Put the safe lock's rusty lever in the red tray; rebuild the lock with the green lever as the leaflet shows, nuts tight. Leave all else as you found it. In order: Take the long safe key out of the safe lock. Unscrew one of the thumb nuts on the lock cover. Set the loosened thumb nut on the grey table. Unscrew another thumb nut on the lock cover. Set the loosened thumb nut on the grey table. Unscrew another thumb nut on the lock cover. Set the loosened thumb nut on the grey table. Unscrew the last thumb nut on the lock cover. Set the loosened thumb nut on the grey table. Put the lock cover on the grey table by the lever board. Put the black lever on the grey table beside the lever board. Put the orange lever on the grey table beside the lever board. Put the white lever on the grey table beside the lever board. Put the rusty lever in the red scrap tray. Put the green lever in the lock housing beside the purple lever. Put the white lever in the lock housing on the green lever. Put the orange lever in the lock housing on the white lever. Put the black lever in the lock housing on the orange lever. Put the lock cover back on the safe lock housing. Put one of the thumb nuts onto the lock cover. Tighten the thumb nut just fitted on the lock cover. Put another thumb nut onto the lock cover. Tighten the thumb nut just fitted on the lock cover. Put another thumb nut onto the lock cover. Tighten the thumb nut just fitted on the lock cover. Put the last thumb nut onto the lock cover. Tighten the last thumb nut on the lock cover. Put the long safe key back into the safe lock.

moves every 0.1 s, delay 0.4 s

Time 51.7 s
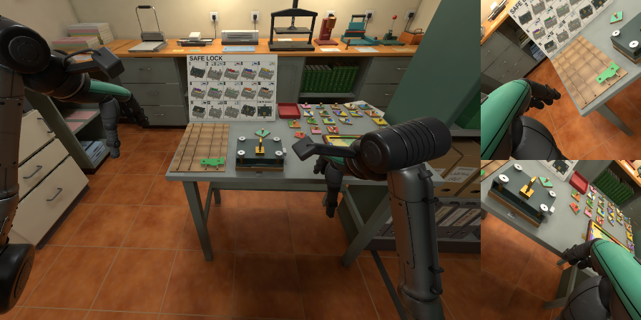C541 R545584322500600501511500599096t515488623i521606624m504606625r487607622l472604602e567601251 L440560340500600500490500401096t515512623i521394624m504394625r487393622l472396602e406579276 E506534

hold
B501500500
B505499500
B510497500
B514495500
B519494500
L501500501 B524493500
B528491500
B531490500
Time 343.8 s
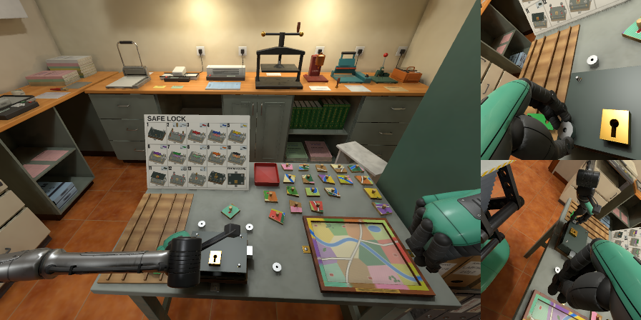C537 R573579289500600500400500508000t515559618i522544622m505540620r490542557l479542551e620574224 L467630314501600500562500421016t513470624i524438625m506439625r490457556l478458551e399571280 E506534

hold
hold
Lt505487497
hold
hold
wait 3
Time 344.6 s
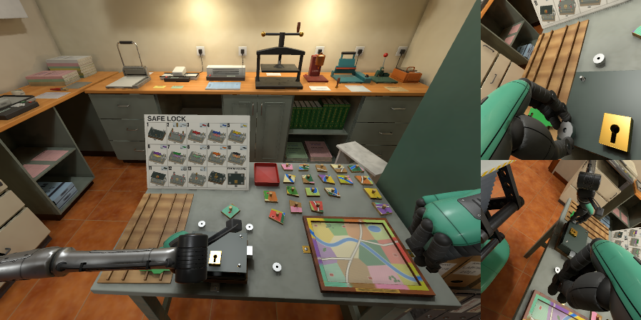C537 R573579289500600500400500508000t515559618i522544622m505540620r490542557l479542551e620574224 L467630314501600500564500423016t513470624i524438625m506439625r490457556l478458551e400571280 E506534

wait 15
Lt505486496
hold
hold
hold
hold
hold
hold
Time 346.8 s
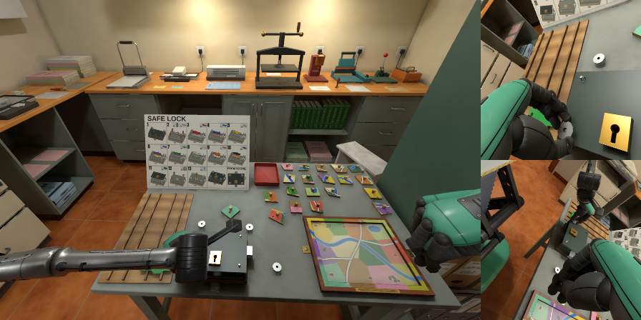C537 R573579289500600500400500508000t515559618i522544622m505540620r490542557l479542551e620574224 L467630314501600500564500423016t514470624i524438625m506439625r490457556l478458551e400571280 E506534

hold
Lt503493498i499503499m500502499
Lt499500500i500501500m500501500
Lt500501500i500499500m500499500
Lt500501500i500498500m500498500
L500501500t501501500i500497500m500497500
Lt501502500i500497500m500497500
Lt502507500i500493500m500492500r500500503l501502502
Lr500501504l500501503
Lt501503500r500502507l501502506
Lm501498500l500501504
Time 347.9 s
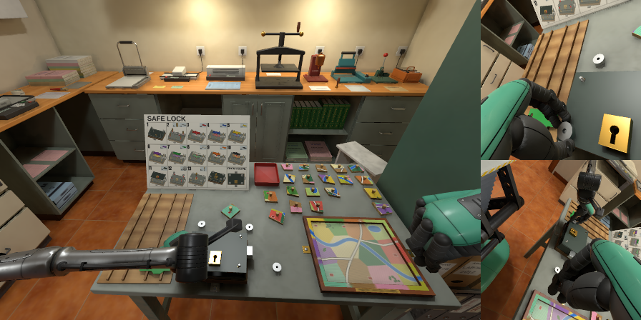C537 R573579289500600500400500508000t515559618i522544622m505540620r490542557l479542551e620574224 L467630315500600500564500423022t513473625i524435625m506436625r490457556l478458551e400571280 E506534

L500500500500504500500r499499503
L500500500500511500500r500500502l500500502e492491498
L500500501500523500500r500500502e483483493
L500499501500537499500r500501502e473476485
L500499500500545499500l500500501e467472477
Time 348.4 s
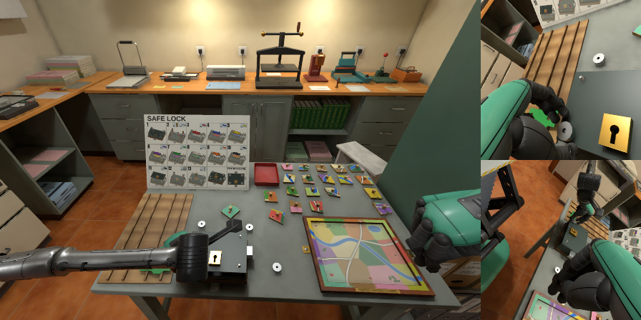C537 R573579289500600500400500508000t515559618i522544622m505540620r490542557l479542551e620574224 L467630314500600499563500422034t515478625i524429625m506429625r490459563l479460557e399571280 E506534

L500500499500548500500r500501501e468472472
L500499499500549500500e472471471
L500499499500549499500l501501501e477473474
L500499499500547499500
L500499500500543499500
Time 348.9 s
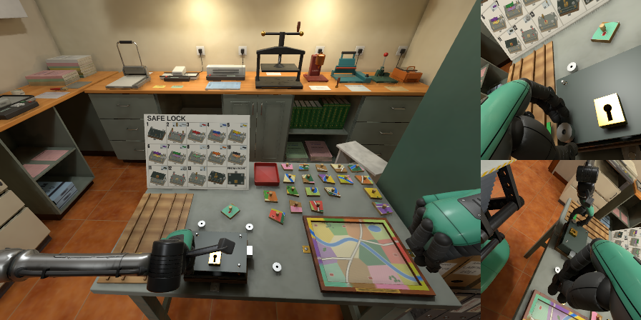C537 R573579289500600500400500508000t515559618i522544622m505540620r490542557l479542551e620573224 L467630315500600499511499401034t515478625i524429625m507429625r490459565l478460559e387559272 E506534

L499499501500540499500
L499499501500537498500e499487502
L500499501500535498500
L500499502500534499500
L500500501500534500500
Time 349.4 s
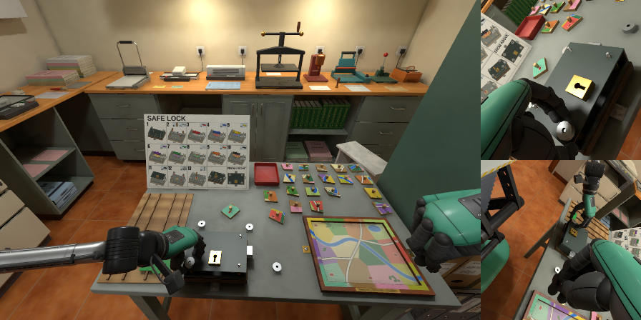C537 R573579289500600500400500508000t515559618i522544622m505540620r490542557l479542551e620574224 L467630315498600499433498425034t515478625i524429625m507429625r490460566l479461560e380549263 E506534

L500500500499535500500
L501500500499538500500
L501499500500544499500
L500499500500548499500
L501499500500549500500
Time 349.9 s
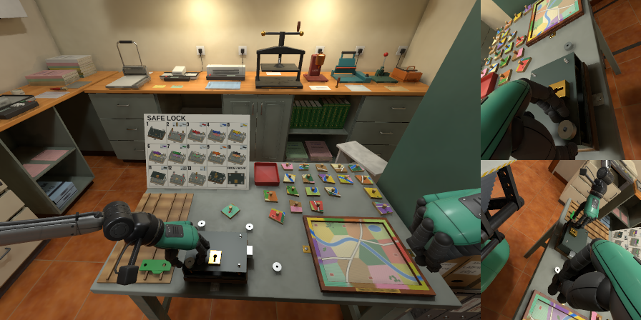C537 R573579289500600500400500508000t515559618i522544622m505540620r490542557l479542551e620574224 L467630315499600500402499480034t515478625i524429625m507429625r490460566l479461560e382547269 E506534

L501500500500548500500e529505533
L501500500499548501500e532502532
L500500500500549501500e533502530
L500500500500549501500e533502526
L499501500500549501500e533501523
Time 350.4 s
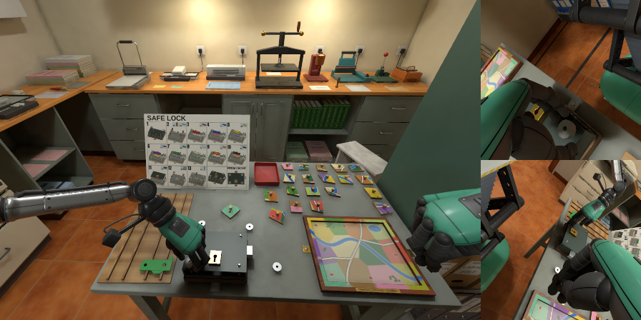C537 R573579289500600500400500508000t515559618i522544622m505540620r490542557l479542551e620574224 L467630315500600501418500558034t515478625i524429625m507429625r490460566l479461560e393551283 E506534

L500499501501549501500e532496521
L500500501501549501500e530493519
L499500501501549502500e527493516
L499499501501549501500e523493512
L500499500501549501500e519493509
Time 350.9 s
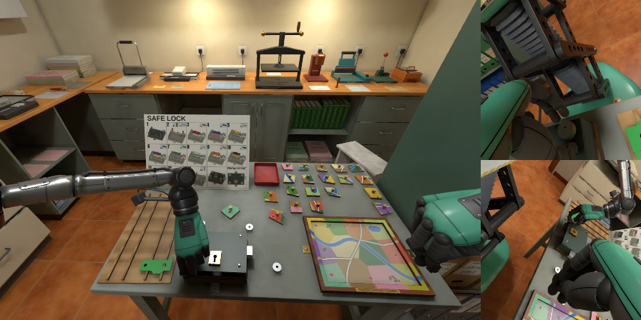C537 R573580289500600500400500508000t515559618i522544622m505540620r490542557l479542551e620574224 L468630315502600500493500600034t515478625i524429625m507429625r490460566l479461560e409551296 E506534

L500500499501543501500t500498499e514493507
L500501500501532501500t500493499i500502500m500502500r500500499l500499499
L499500500501520501500t500499500i500499500m499500500r500499500l500499500
Lt500496500i500501500m500502500r500500499l500500499
Lt500502500m500501500r500500501l500500501
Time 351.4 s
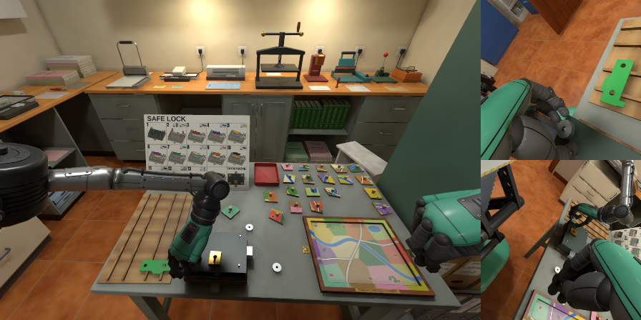C537 R573579289500600500400500508000t515559618i522544622m505540620r490542557l479542551e620574224 L468630315501600500572499569034t515478625i524429625m507429625r490460566l479461560e419547302 E506534

L500500500500500500500t500502500
Lt500497500i500503500m500504500
Lt500496500i500504500m500505500
Li500504500
L500500500t500497500i500504500m500505500
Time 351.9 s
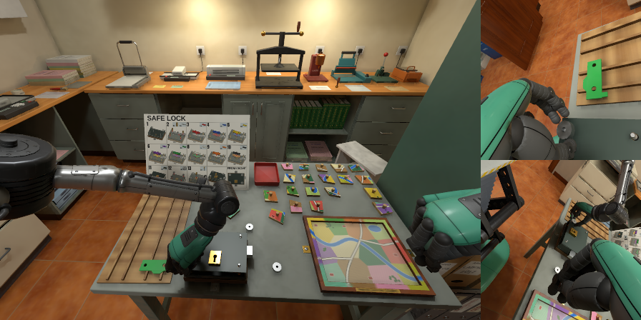C537 R573579289500600500400500508000t515559618i522544622m505540620r490542557l479542551e620574224 L467630314501600500587499549030t515475624i524430625m506431625r490460566l479461560e421546302 E506534

Lt500497500i500504500m500501500r500500499
Lt500497500i500504500m500499500
Lt499500500i500499500m500501499
Lt500496499i500501500m500505499r500500499l500500499
Lt500495499i499502499r500500497l500500497
Lt501496499m500504499
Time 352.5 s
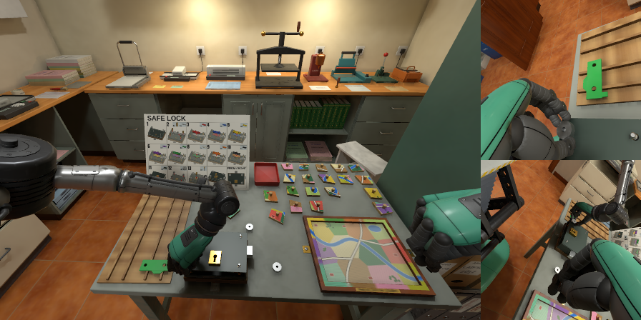C537 R573579289500600500400500508000t515559618i522544622m505540620r490542557l479542551e620574224 L467630315501600500587499550020t515470624i524435625m506435625r490460566l479461560e420546302 E506534

Lt501496499i500503499m500504499r500500497l500500497
Lt501494498i500503499m500505498r500500497
L500500500500494500500t501493498r500500497l501499498
L500499501500486500500r500500497l501499498
L500499501500476500500r500500497l500499498
L500500501500468500500
L500500500500464500500t501492498i499504499m499506498r500499498l500500498e490504495
